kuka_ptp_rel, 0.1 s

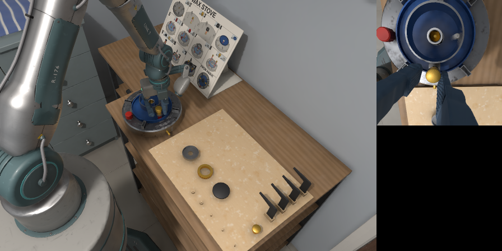R joints -14 37 119 1 23 130, 485 115 96, 1 1 -100, 90 -44 0, 31. Torso joints 247. Camera 70 -460 893, 43 45 -78, 72 -69 -1

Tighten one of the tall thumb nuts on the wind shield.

PTP_REL {A1 0.01, A2 -0.08, A3 0.02, A4 -0.02, A5 0.05, A6 0.00}
GRIP(38.4)
